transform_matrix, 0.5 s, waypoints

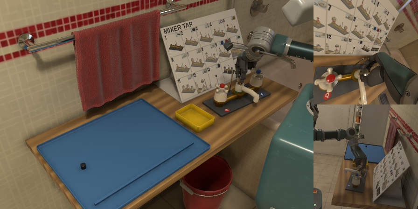R 388 -549 105, 0 0 -100, 55 -83 0, 20, tips 15 29 125, 24 63 126, 6 64 125, -10 42 56, -22 41 51. Base. Camera 49 486 698, 48 -67 -57, -81 -58 1
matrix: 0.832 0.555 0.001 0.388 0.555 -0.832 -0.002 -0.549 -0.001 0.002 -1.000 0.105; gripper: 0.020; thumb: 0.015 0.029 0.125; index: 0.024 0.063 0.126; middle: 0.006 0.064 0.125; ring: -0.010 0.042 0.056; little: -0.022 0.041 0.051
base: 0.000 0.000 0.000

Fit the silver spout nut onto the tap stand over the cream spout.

matrix: 0.831 0.556 0.000 0.387 0.556 -0.831 -0.002 -0.548 -0.001 0.002 -1.000 0.098; gripper: 0.005; thumb: 0.016 0.042 0.121; index: 0.023 0.056 0.124; middle: 0.006 0.059 0.123; little: -0.021 0.041 0.051
